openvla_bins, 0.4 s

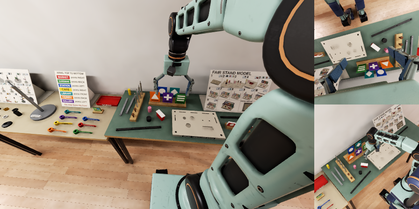R 74 -53 530, 0 70 72, -100 -4 4, 138. Base. Camera 618, 0 -70 -72

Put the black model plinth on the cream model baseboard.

128 128 128 128 128 128 255 134 168 126
